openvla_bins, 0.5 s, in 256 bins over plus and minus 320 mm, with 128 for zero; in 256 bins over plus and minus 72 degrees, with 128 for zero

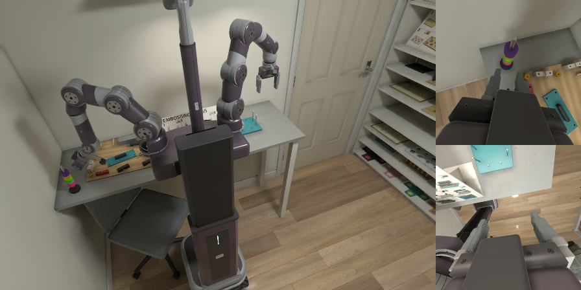R 269 -310 1436, 5 76 65, 94 -26 22, 94. L -719 123 1345, -60 56 57, 11 -65 75, 33. Base. Camera 1094, -5 -76 -65

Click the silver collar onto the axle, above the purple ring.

128 128 128 128 128 128 255 131 122 136 131 132 127 91 128 128 128
